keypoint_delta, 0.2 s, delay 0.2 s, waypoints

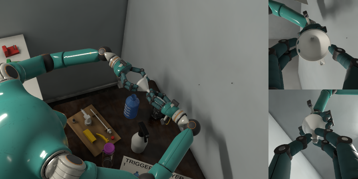R 219 1234 843, -68 6 73, -67 -46 -59, 1, tips 0 -10 145, 12 11 147, -12 5 145. L 169 1236 892, 72 -2 -70, 70 9 71, 60, tips 0 40 145, 12 -37 146, -12 -36 146. Base. Camera 2300, 9 82 57, 99 -11 0

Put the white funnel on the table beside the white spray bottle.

R501500500496497497502501502t500506498i500495498m500499500 L500499500502501504496501498t500503500i500498500m500498500 B500500500
